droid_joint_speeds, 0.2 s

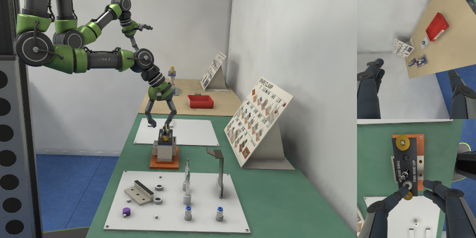R joints -13 -16 105 -20 -53 -148, 416 -170 929, 0 0 -100, -98 19 0, 29, tips 0 -25 147, 12 21 147, -12 21 146. L joints 35 -4 130 0 -106 0, 469 491 1189, 71 50 -50, -41 -28 -87, 126, tips 0 75 145, 12 -74 147, -12 -74 147. Torso joints 825. Base. Camera 160 -1296 1282, 27 92 -28, 96 -27 4

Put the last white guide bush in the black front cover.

[0.00, 0.01, -0.01, 0.00, 0.00, 0.00, 0.78, 0.000, 0.004, -0.005, 0.000, 0.000, 0.000, 0.000, 0.000, 0.000, -0.01, 0.01, -0.01, 0.00, 0.00, 0.00, 0.00, 0.000, 0.000, 0.000, 0.000, 0.000, 0.000, 0.000, 0.000, 0.000, 0.001, 0.000, 0.000, 0.00]
